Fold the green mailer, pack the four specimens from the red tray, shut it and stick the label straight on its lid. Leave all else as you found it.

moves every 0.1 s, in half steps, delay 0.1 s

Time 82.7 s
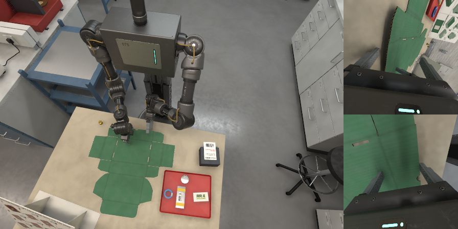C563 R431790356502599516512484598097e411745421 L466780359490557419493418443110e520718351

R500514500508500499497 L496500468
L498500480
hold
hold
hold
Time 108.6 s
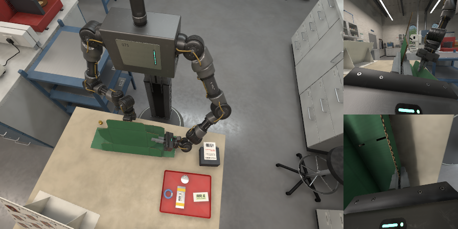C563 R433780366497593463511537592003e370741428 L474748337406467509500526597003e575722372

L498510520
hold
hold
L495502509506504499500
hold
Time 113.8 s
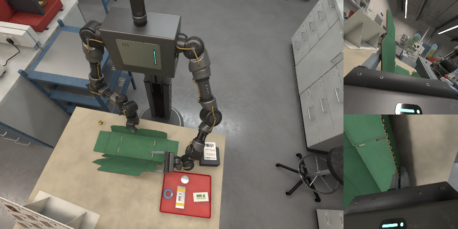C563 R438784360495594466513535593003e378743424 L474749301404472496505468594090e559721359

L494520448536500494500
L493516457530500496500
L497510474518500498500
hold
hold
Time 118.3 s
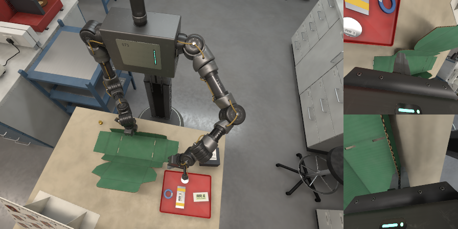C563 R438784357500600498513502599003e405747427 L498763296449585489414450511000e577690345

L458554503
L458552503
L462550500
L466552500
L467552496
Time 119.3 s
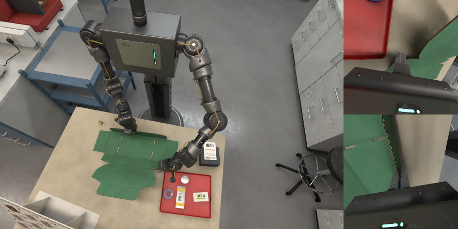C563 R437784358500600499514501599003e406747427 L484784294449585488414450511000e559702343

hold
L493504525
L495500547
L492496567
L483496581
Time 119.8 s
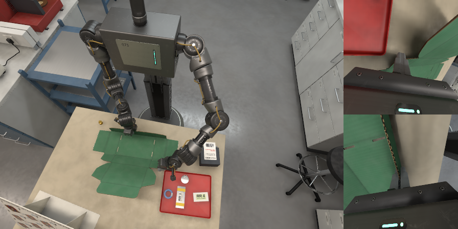C563 R437784358499600501513500599003e406747427 L484782297449585486414450511000e562702344

L474500588
L466496572
L466484556
L462486551
L457490543
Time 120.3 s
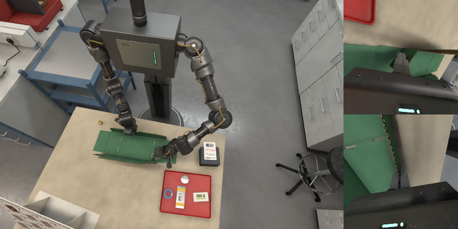C563 R437784357500600498514502599003e405747427 L478780314449585489414450511000e567705349

L456494535
L465496524
hold
L494500503
hold
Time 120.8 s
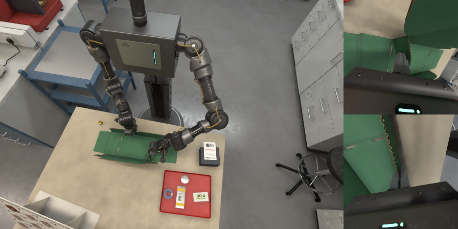C563 R438784357500600498514502599003e405747427 L470779320449585489414450511000e563707348

hold
hold
L536488516
L570476530
L581464539
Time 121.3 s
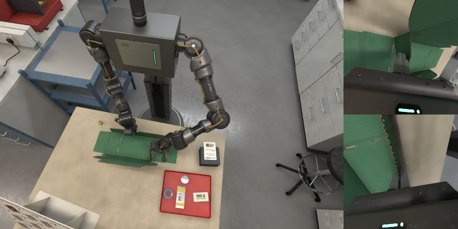C563 R437784357500600498514502599003e405747427 L474778322449585489414450511000e565707349

L567460540
L555458538
L547458539
L532468547
L519482558
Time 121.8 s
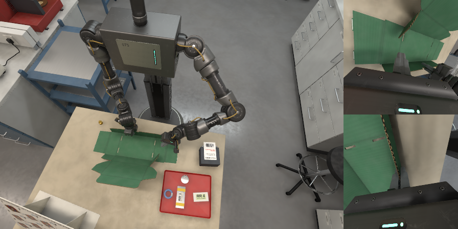C563 R438784357500600498514502599003e405747427 L490767332449585489414450511000e583700356

L512490567
L510492567
L508498566
L505506562
L505510562
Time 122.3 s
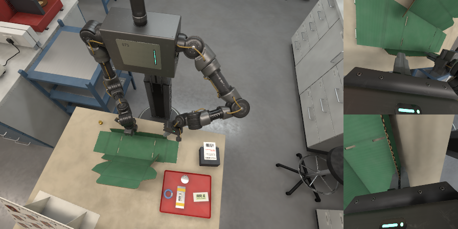C563 R438784357500600498514502599003e405747427 L492765348449585489414450512000e590700361

L505514556
L498534538
L492556517e495532523
L486570504e486536522
L486566500
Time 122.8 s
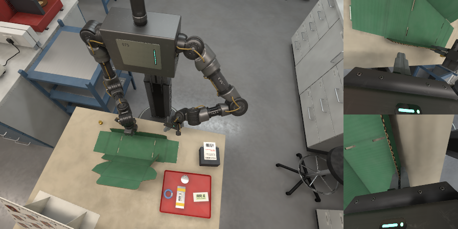C563 R438784357500600498514502599003e405747427 L492774357449585489414450512000e591705368

L490542503
L498516502
hold
hold
hold
L496500486
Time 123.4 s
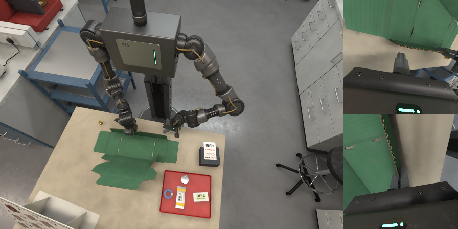C563 R438784357500600498514502599003e405746427 L491781358449585489414450512000e589710371

L495502472
L494502464
L492504463
L483502456
L472500447
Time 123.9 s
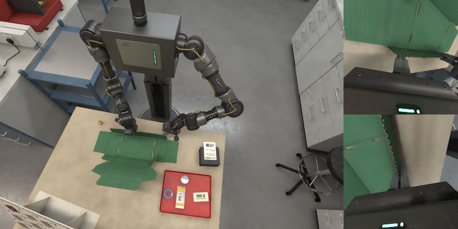C563 R438784357500600498514502599003e405746427 L489782352449585489414450512000e587710368

L458498451
L451500457
L448500472
L448500484
L451500496
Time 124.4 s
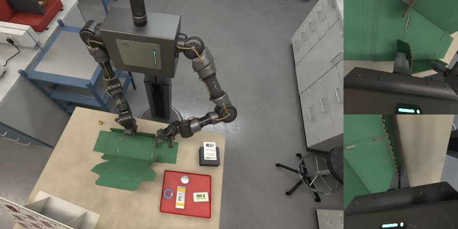C563 R438784357500600498514502599003e405746427 L480782341449585490414450512000e576712360

L458498501
L474498503
hold
L498500502
hold
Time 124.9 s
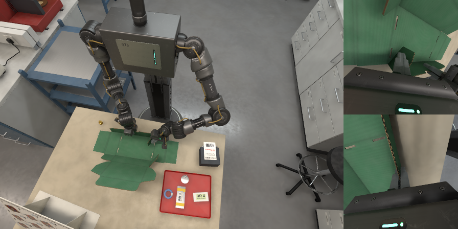C563 R438784357500600498514502599003e405746427 L471782340449585489414450512000e569714358

hold
hold
L512488501498500502500
L526476499498500504500
L534470498499500506500
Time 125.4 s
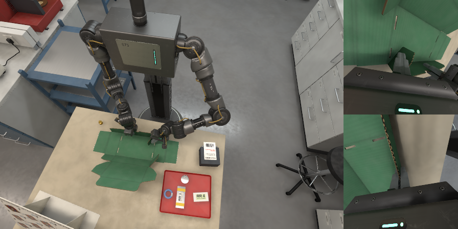C563 R438784357500600498514502599003e405746427 L472781340448585489414450512000e570714358

L536468498499498506500
L542466497497498506500
R498500502498500500500 L548460496497496508500
R495500505488500501500 L554458496495496511500
R491500509474500505500 L558460497495496513500
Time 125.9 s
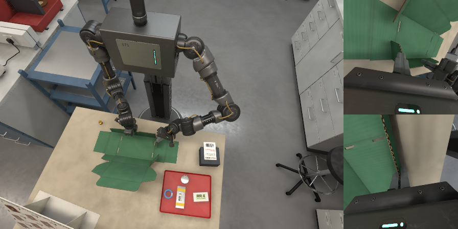C563 R438784357500600497514503599003e405746427 L482773340444582486417445511000e582708362

R486502514466500506500 L560478497495496513500
R480502516462500506500 L564498497495494511500
R478502515461500507500 L568512494493494511500
R478504515462500506500 L568516492493494511500
R479506512468498504500 L556522493495494509500
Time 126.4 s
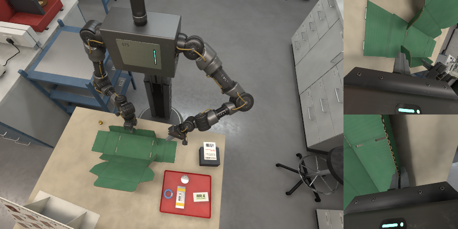C563 R434784360495595468513532594003e380744429 L498768339437575480422438511000e599700373

R487504512474498503500 L539526493497496506500
R487504510480498502500 L532532494496498504500
R485502508488500499500 L536540494496498504500e510500517
R489498505494500497500 L534546496496496504500e506504515
R493490507497500492500 L520546498
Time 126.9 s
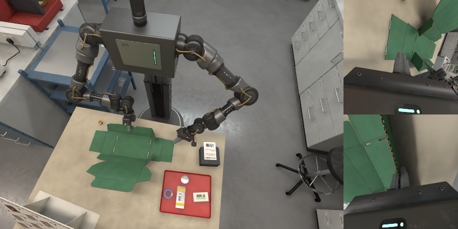C563 R430785362493585448512553584003e357724399 L509776337434571476426434510000e605698381

R494486503499500490500 L504546502
R494484503499500488500 L492542501
R496484500499502488500 L488534501
R496484498499500488500 L492520501
R498490500499500490500
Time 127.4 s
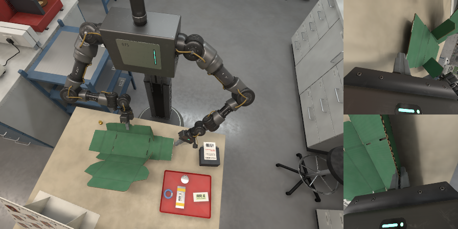C563 R429781363499584446516553583003e353719397 L510786337433570474426433510000e602703382

hold
hold
hold
hold
hold
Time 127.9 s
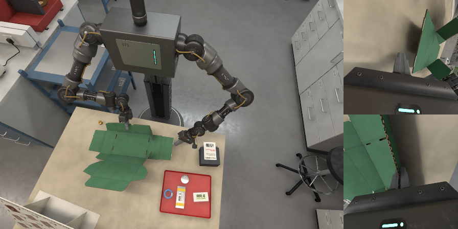C563 R428780364502584446518553583003e351717396 L510787337433570474426433510000e602704382

hold
R498500498
hold
hold
hold
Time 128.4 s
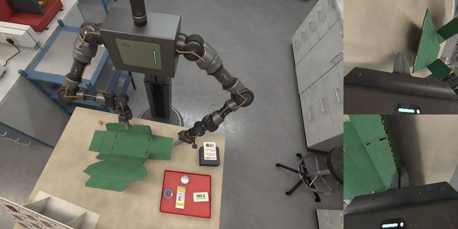C563 R428780363503584446518553583003e351717397 L510787337433570474426433510000e602704382

hold
L488504503
L478510505
L472510505
L472504505
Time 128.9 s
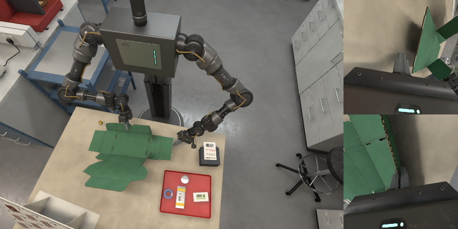C563 R428780363502584446518553583003e351717397 L508788338433570474426433510000e600706382

L472500505
L474498503
R502504500502500500500 L482488502
R502508500502500504500 L488474501
R502512502501500506500 L488466501502502500500
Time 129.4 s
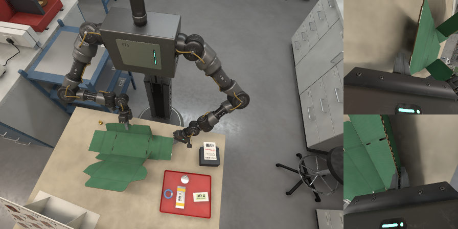C563 R428780363502584446518553583003e351718398 L502788338433570474426433510000e598708381

R504510500501500508500 L486464502504504500500
R504512498501500508500 L484464500504504502500
R504514500503500508500 L480464500504504504500
R504512500501498508500 L476466499505504505500
R505516505503500510500 L471468497505504505500
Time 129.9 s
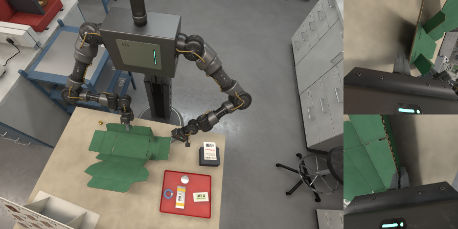C563 R429783362497584446514553583003e354721397 L498779339432570477427432510000e598706378

L471470495505504505500
L473472493504504504500
L481482496
hold
hold
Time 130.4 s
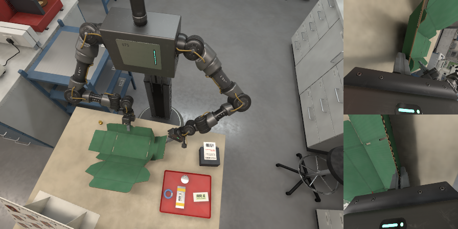C563 R429785363493585447512553584003e357723398 L492773338429568482430429510000e596705374

hold
L486494502502500500540
L472490501502502500500
L468490500504504498500
L473498497
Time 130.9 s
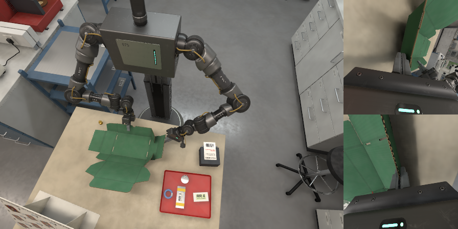C563 R429785363492585447512553584003e357723398 L489771338429568483430429510007e594706373

L475504497504504498500
L478506499504504498500
R506498497510498497500 L476502499504504498500
R507496493520498496500 L474502499504502496500
R499496494526500495500e563596662 L474500499502502496500
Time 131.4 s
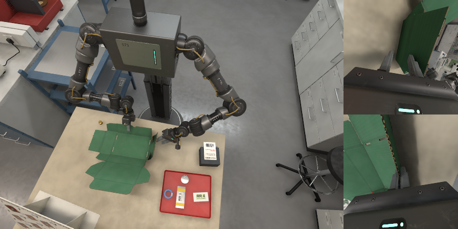C563 R430785362493586449512551585003e358726403 L483772337430570487429431510040e589707368

R495494493526500495500e594576630 L476498501502504498500
R493496491528500495500e617562601 L482500500504504498500
R495500489532500496500e627546568 L482500498504502496500
R495502491534500496500e620530528 L482500498502502496500
R495502491536500496500e604516496 L478498501
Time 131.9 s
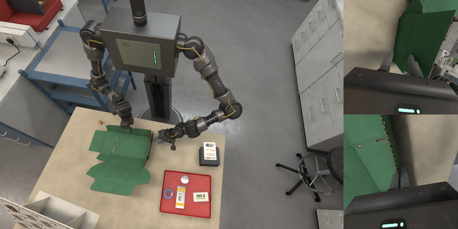C563 R429784360496596472513529595003e382745434 L478771337431572491427432510040e584709364

R495500493534500496500 L478498501500500498500
R497500492530500496500 L480498500500500496500
R499502494520500498500 L482500502499500494500
L482502504
R500500500504500500500 L486502504500500496500
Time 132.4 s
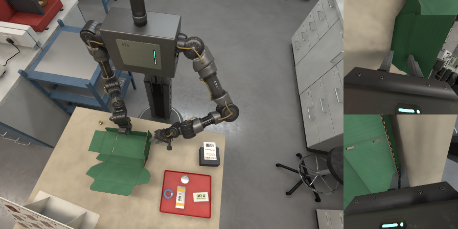C563 R429784358500600496513503599003e401747430 L473771337434574491425434510040e579710361

hold
hold
hold
L492500501
L488500501
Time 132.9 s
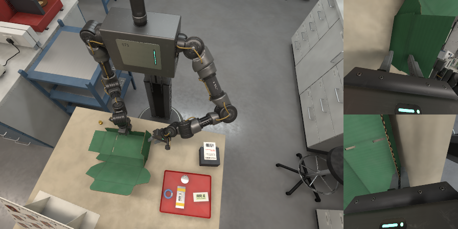C563 R429784358500600498514502599003e402747430 L472771338435575491424436510040e577710360

L484498502
L482498502
L482498502
L482498504
L480498504
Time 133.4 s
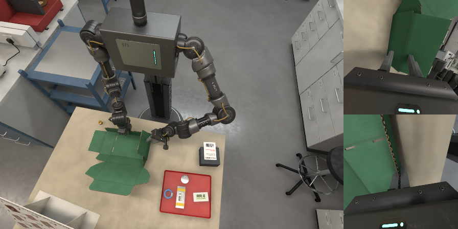C563 R428784358501600498514502599003e402747430 L469771338435576491424436510039e575711359

L480498504
L482502504
L484504504
L484504504
L486506504
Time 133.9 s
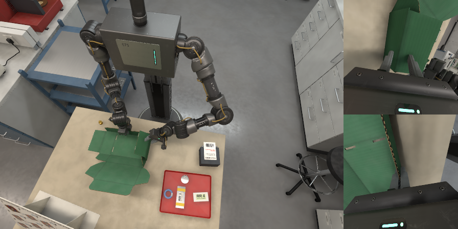C563 R428784358500600498514502599003e402747430 L466771338435576491424436511040e572712358

L488506503
L490508503
L490508503
L490510503
hold
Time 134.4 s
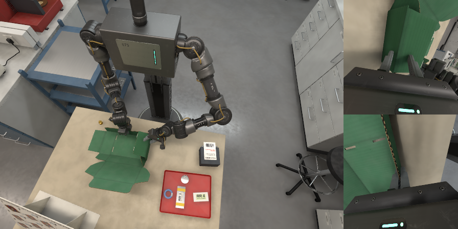C563 R428784358500600498514502599003e401747430 L464772339435575491424436511040e571713358

hold
hold
L496506502
L496508502
hold
L496510502
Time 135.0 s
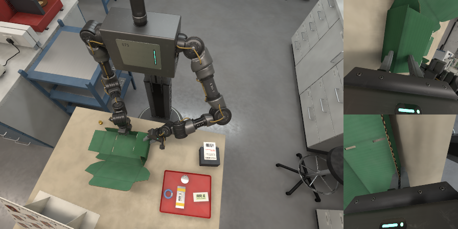C563 R428784358500600498514502599003e401747430 L464773339435575491424435511040e570714358

R502498502494498501500 L498510500
R502498504486500502500 L498510500
R503498506480498502500 L498508500
R503498506482498502500
R502498504490498501500
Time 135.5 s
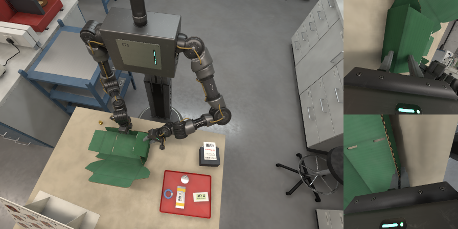C563 R429784359498599489515511598003e397747433 L463773339434575491425435511040e570714359

hold
hold
hold
R502498502494498501540
R502498504490498501540
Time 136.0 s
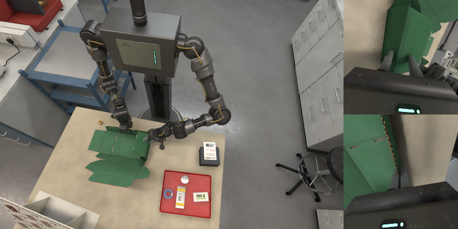C563 R429784359497599484515516598003e393747434 L463773339434575491425435511040e570714359

R502498504492498501540
R502498502496498500540
R498500500498498500528
hold
hold
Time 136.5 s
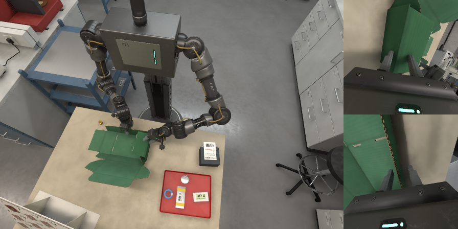C563 R429784360497598479514521597046e389747435 L463773339434575491425435511041e570715359

hold
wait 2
L502508500499500494495
L500510498499500490500
R500500498 L500512498499500488500
L502516500498500486500
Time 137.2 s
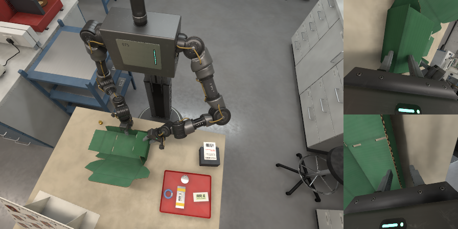C563 R429784360497598479513521597046e389747435 L463773339435576491424436511038e569714358

L502518500498500486500
L502520500498500486500
L500522500498500486500
L500522500500500484500
hold
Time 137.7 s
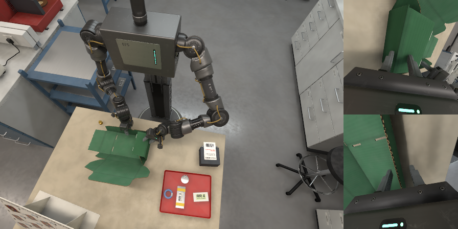C563 R429784360497598479513521597046e390747435 L463773339441580490419442512037e566713355

hold
hold
hold
R500488502496502500500 L500520500
R499474506492502501500 L500518500
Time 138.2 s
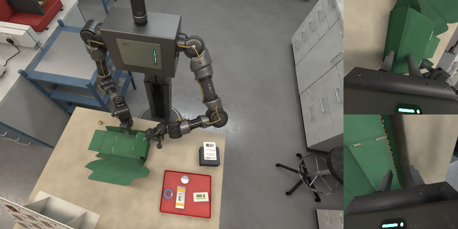C563 R429784360497598479513521597046e389747435 L463773339443582490418445512037e564713353

R499466506490502501500 L500514500
R499464506490502501500 L500512500
R503446508484502502500
R502432504476500503500 L500512500
R493442475468494504500
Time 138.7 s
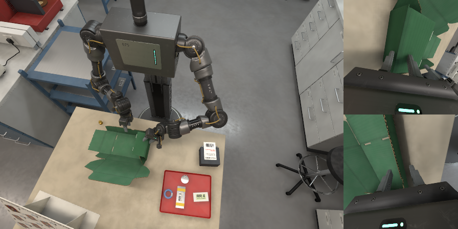C563 R430773363495594468515533593046e380745432 L463773339444582490417445512036e564712353

R483464440466490502500
R476482418468486500500
R478492416472482499500
R477496424475480497500
R480498432479480494500
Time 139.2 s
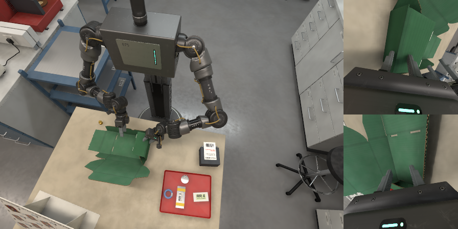C563 R426766347498582443505557582046e363736420 L463773339445583490417446512036e564712353

R478500446485480494500e518522552
R475500455489480493500e554540566
R470504463495482493500e575542558
R462506470501484494500e567528522
R459508477507484493500e542512483
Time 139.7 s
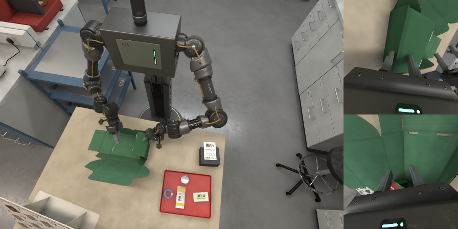C563 R420765335513576436495565576046e369741429 L463773339445583490417446512036e564712353

R455510479511486493500e511496452
R455510479515488492500e474478433
R453508479519490492500e445460424
R449508480523492491500e431448424
R450508482525494489500e429442430
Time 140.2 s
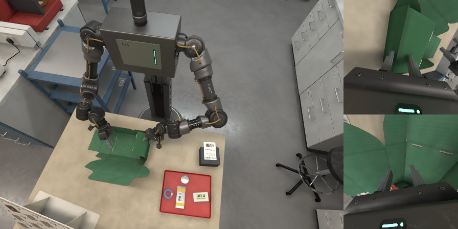C563 R409767330525581447491556582046e369738419 L463773339445583490417446512036e564712353

R447508480527498489500e434442437
R447506480527500489500e443440442
R447506480527502487500e450442448
R447506480526504485500e456442453
R450506482526508483500e465446456
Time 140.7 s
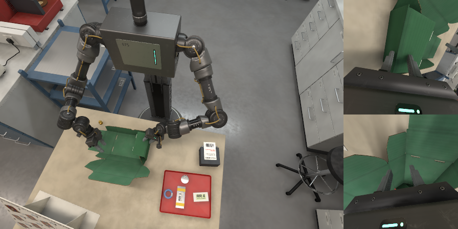C563 R396769325534588466496538593046e354724404 L463773339445583490417446512036e564712353

R454506483526510483500e471448459
R464506486522512481500e474458471
R474502487514514482500e476468485
R480502488510516481500e479476496
R480502488508518481500e482478498
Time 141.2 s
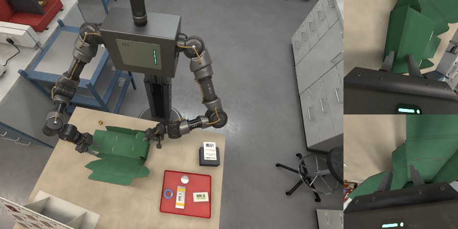C563 R387770321546586478512519597046e346712395 L463773339445583490417446512036e564712353

R481502490506514485500e484480498
R479502490e485484496
R485502494e491490495
hold
hold
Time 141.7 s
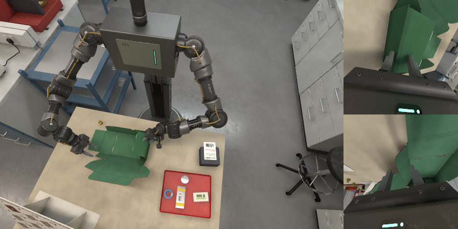C563 R383770320550584477519515597046e343709395 L463773339445583490417446512036e564712353

hold
hold
hold
R500502496
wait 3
R509520495e505500493
R519538490e511500487
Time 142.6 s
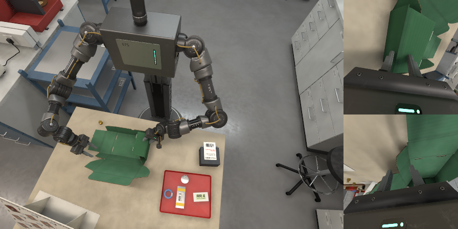C563 R383770320550584477519515597046e343708395 L463773339445583490417446512036e564712353

R524550485
R522548485
R519540490
R517532492
R515528494
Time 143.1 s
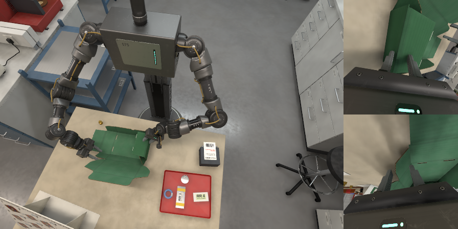C563 R388780317550584477518515597046e348710391 L463773339445583490417446512036e564712353

R513526492
R507516495
hold
R500502498
hold
